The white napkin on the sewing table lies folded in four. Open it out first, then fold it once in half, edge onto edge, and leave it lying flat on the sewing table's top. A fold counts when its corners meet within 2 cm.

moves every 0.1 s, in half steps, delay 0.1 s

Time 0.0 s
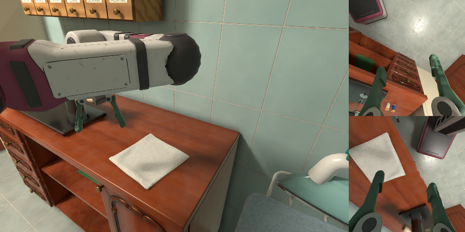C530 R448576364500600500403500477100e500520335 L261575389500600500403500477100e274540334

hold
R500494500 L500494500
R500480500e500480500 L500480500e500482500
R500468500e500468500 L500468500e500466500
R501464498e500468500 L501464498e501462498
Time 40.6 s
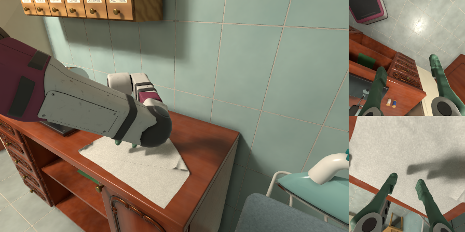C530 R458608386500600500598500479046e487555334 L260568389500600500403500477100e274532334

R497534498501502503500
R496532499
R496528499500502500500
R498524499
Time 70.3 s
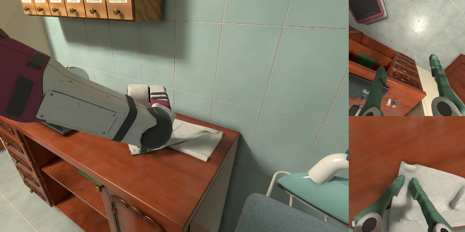C530 R470616391498600503465496594010e488555332 L260568389500600500403500477100e274532334

R503504495
R503502495
R503504495501500498495
R504504493
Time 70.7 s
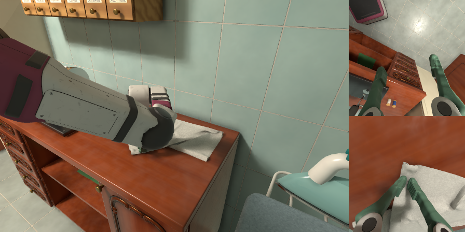C530 R471616390499600504465496594000e489554331 L260568389500600500403500477100e274532334

R503502492502500501500
R502502494
hold
hold
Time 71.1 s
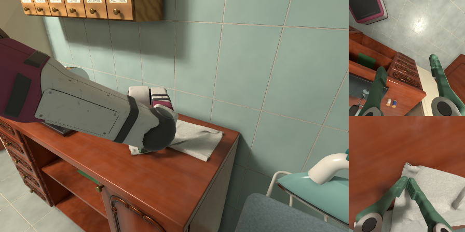C530 R471616389498600505465495594000e490554330 L260568389500600500403500477100e274532334

R501492498494500498500
R501482498491500496511
R501484503492500497500
R498490506497500498522
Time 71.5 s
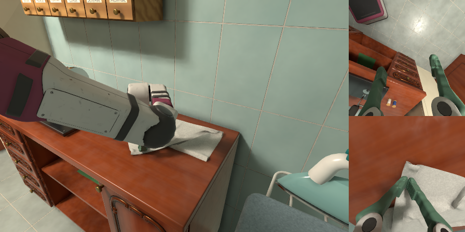C530 R471614389500600500465500594000e489553332 L261568389500600500403500477100e274532334

R497494508500500500500
R497494508
R498498506502500501500
R498506503
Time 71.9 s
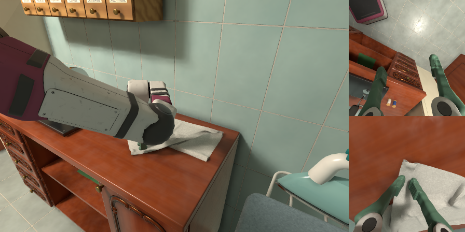C530 R471613391500600501465499594019e489553334 L261568389500600500403500477100e274532334

R499516502502500501500
R500522500
hold
R500504500
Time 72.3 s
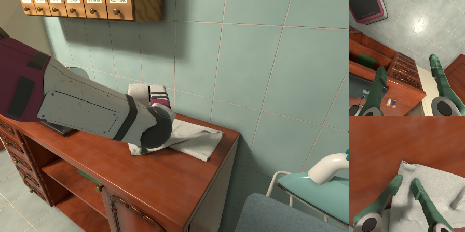C530 R471616391499600501465499594022e488555333 L260568389500600500403500477100e274532334

R500504500500500500495
hold
hold
hold
R500504500
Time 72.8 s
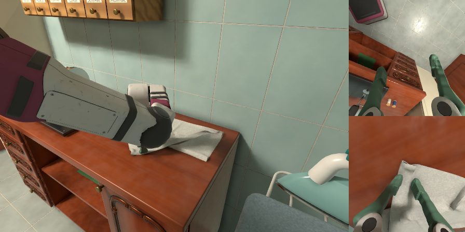C530 R471616391499600501465499594018e488555333 L260568389500600500403500477100e274532334

hold
R500504500500500500494
R501504498
R503504495502500501494
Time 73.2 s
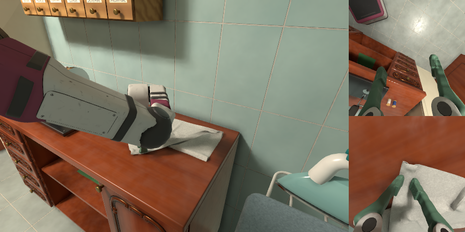C530 R471616390499600501465499594011e488555333 L260568389500600500403500477100e274532334

R503504495
R503504495
R503504492500500500495
R503504492
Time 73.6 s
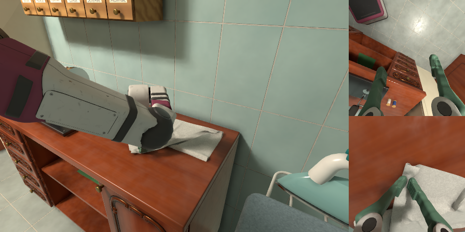C530 R471616389499600502465498594002e489554332 L260568389500600500403500477100e274532334

R503504492502500501500
hold
hold
hold
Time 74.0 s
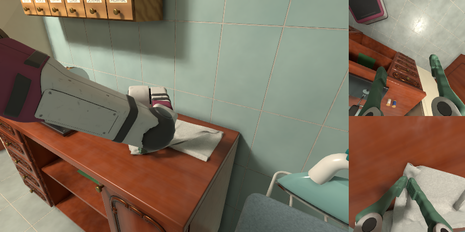C530 R471616388499600503465497594002e490554330 L260568389500600500403500477100e274532334

hold
R502482518498510499500
R505460539497518498500
R505458561496524499500
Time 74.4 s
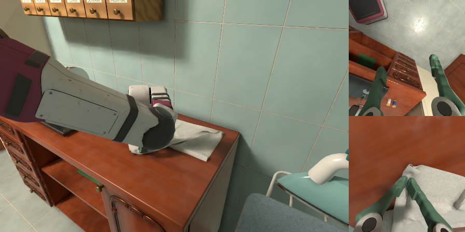C530 R472614391499600502470498595001e489553335 L261568389500600500403500477100e274532334

R505470575496530499500
R503482586498536499500
R504492592501538498500
R505496587501536498500
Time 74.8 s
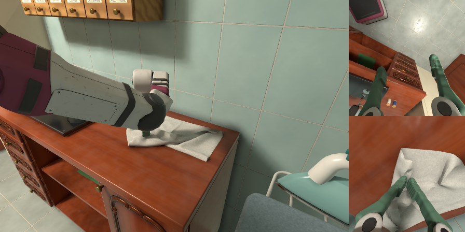C530 R473608408499600500494500600001e480551352 L260568389500600500403500477100e274532334

R505498580501534498500
R504498570503530499500
R504498560504526498500
R504498555508524496500
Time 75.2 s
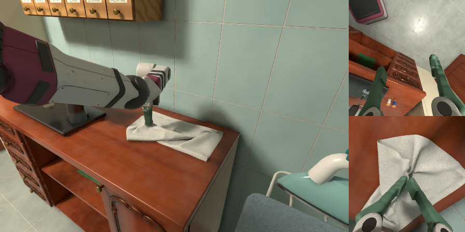C530 R473607425499600500518501598001e469544367 L260568389500600500403500477100e274532334

R505498558513524494500
R506498567525526490500
R507498577537528488500
R507496577541528489500
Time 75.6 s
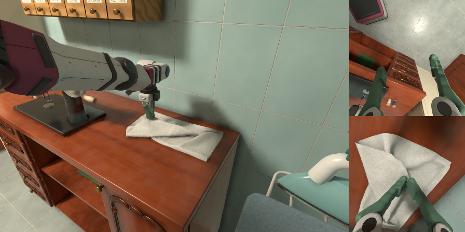C530 R474607441506599516539483591001e463539374 L260568389500600500403500477100e274532334

R508496568540526490500
R506498545528516494500
R504500519514506497500
hold
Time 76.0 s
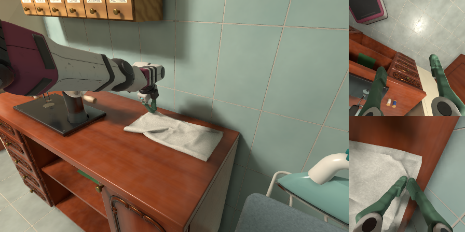C530 R475606450513594533548465580001e461541374 L261568389500600500403500477100e274532334

R502502501
hold
hold
hold
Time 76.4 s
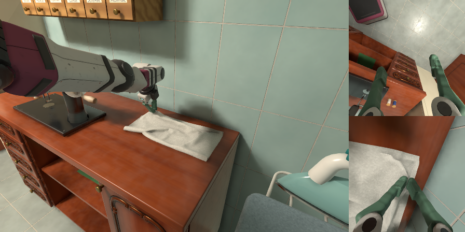C530 R475606451513593534548464580001e461541374 L261568389500600500403500477100e274532334

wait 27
R501498503503502499500
R498494518520500499500
R496490531539498499500
R496492536544496498500
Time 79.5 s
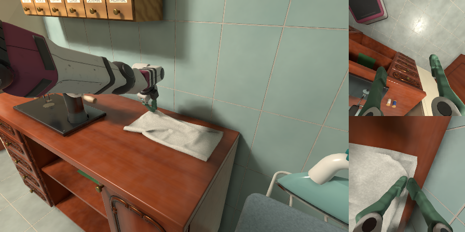C530 R475606453514589544548455576001e464546369 L260568389500600500403500477100e274532334

R496496536543496497500
R495510523527498499500
R496522509512500500500
R497522498
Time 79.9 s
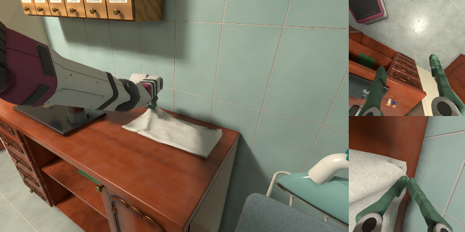C530 R474606459514575564546438563001e465552365 L261568389500600500403500477100e274532334

R495520489
R498518484
R498516484
R498510492
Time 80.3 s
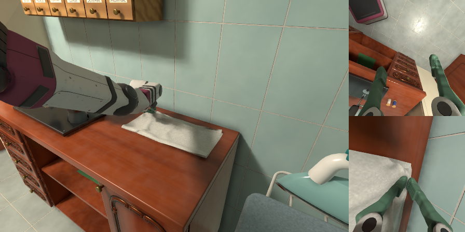C530 R473611457514575565546437562001e465555363 L260568389500600500403500477100e274532334

R499504497
hold
hold
hold
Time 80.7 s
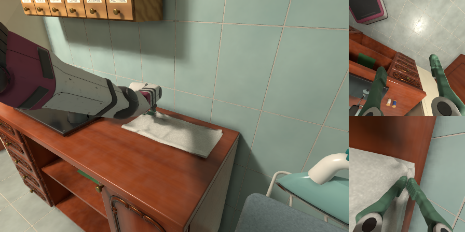C530 R473612456514575565546437563001e465555362 L260568389500600500403500477100e274532334

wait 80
R500502500
R500504500500500500511
R500504500
hold
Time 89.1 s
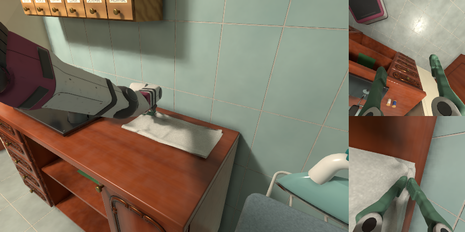C530 R473612456514575565546437563001e465555363 L260568389500600500403500477100e274532334

hold
hold
hold
R500498500500500500514
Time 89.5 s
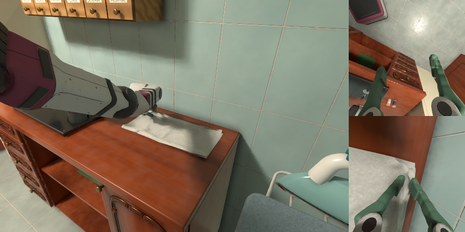C530 R473612456514575565546437563012e465555363 L261568389500600500403500477100e274532334

R501496503
R504492505
R506486506
R505480503500500500504
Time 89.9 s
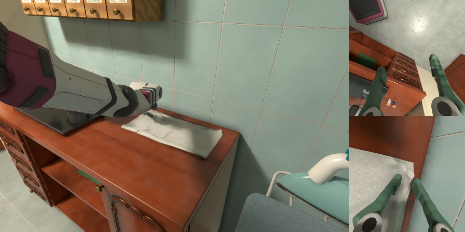C530 R474611457514575565546437563026e465554363 L260568389500600500403500477100e274532334

R506468494
R510460485
R515462481
R517470482
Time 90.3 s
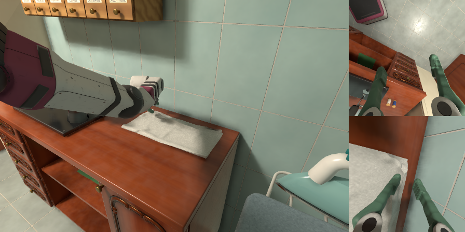C530 R476603455514575565546437562030e470553360 L260568389500600500403500477100e274532334

R512482489
R507492497
hold
hold
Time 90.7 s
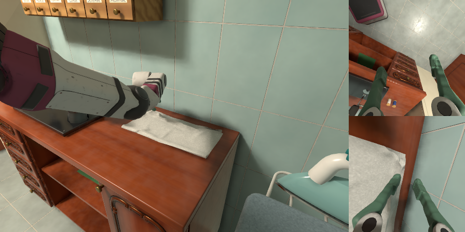C530 R478601454514575565546437563030e473553358 L261568389500600500403500477100e274532334

hold
R490506515494504491489
R480514530489506483479
R473514537488504485500
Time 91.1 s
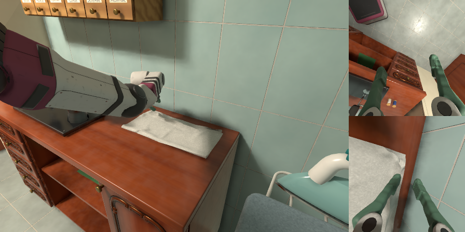C530 R475603458521577561543437565030e468552363 L261568389500600500403500477100e274532334

R472514535489498491470
R476512530493496496500
R482508524497496498500
R488504514
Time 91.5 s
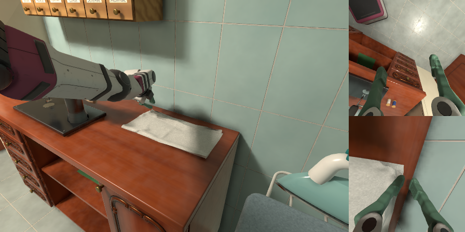C530 R470605464522579558540439569000e457545374 L260568389500600500403500477100e274532334

R494502506500498500500
hold
hold
hold
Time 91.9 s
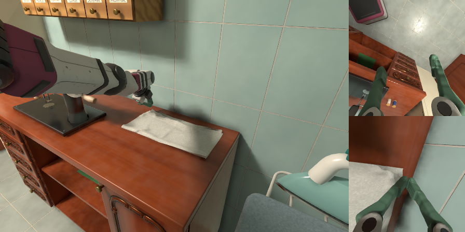C530 R470605464522579558539439569000e456544375 L261568389500600500403500477100e274532334

R500502471486502507510
R496506440471504512520
R497508424464504515500
R497508417459504519530
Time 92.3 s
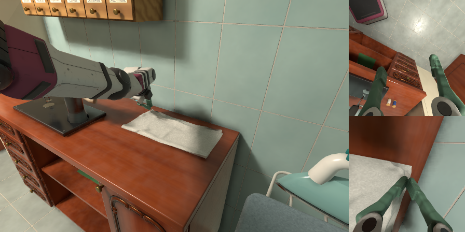C530 R469606454517589543544455577001e461546371 L261568389500600500403500477100e274532334

R497506414459504519500
R494508415459504519532
R496510416457504517500
R496512423460504517517
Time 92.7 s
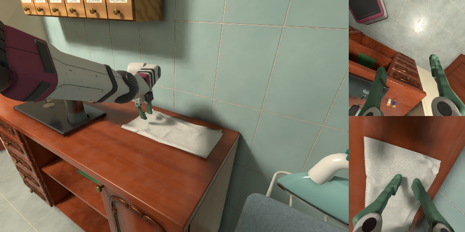C530 R468609434503599510551490585039e465546369 L261568389500600500403500477100e274532334

R496524447473504511500
R499536473485502505500
R499534490
R499522497
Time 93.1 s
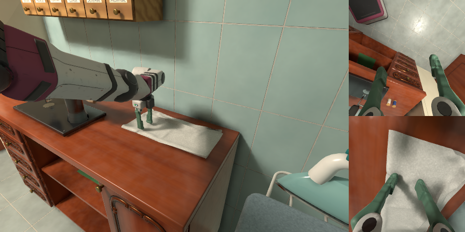C530 R468615428500600500553500585043e463546370 L261568389500600500403500477100e274532334

R500510500
hold
hold
hold
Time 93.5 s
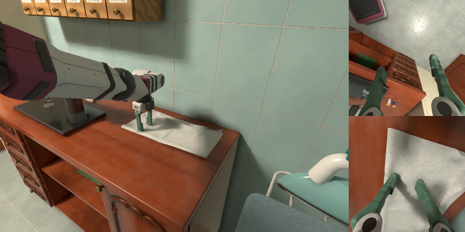C530 R468616428500600500552500585043e463545371 L260568389500600500403500477100e274532334

R497502483500492500500
R493502464500484500500
R490502453500482500500
R490504450500480500500 L501498498
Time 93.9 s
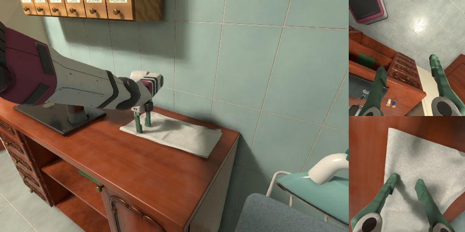C530 R467616422500600501544499590042e468552363 L260568389500600500403500477100e274532334

R490504450499480502500
R491504451499480502500
R493504452500480500500
R494504451498480499500
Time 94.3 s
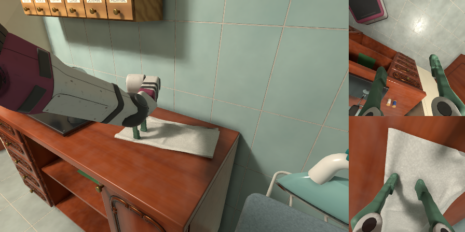C530 R465616412500600501530499595042e474557353 L260568389500600500403500477100e274532334

R497504450497480501500
R500504450499480502500
R500504450500480500500
R499504454500480500500
